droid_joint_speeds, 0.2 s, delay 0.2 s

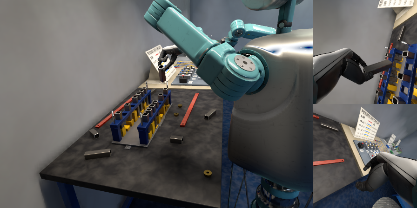R joints 94 60 -71 116 -120 94 -110, 517 -301 224, -1 0 -100, 94 -34 0, 28, tips 15 17 124, 15 76 125, 6 43 74. L joints 133 8 -119 100 -116 90 -91, 567 101 277, 28 47 -84, -94 -6 -35, 9, tips 20 -30 124, 17 -64 125, 7 -45 63. Torso joints 300. Base. Camera -230 678 502, 77 -51 -39, -58 -81 -8

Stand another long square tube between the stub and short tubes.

[0.01, -0.03, 0.00, -0.01, -0.01, 0.02, 0.01, 0.71, 0.000, 0.000, 0.000, 0.000, 0.000, 0.000, 0.000, 0.000, 0.000, 0.00, 0.02, -0.01, 0.01, -0.01, -0.01, 0.00, 1.00, 0.000, 0.000, 0.000, 0.000, 0.000, 0.000, 0.000, 0.000, 0.000, 0.000, 0.035, -0.188, 0.39]
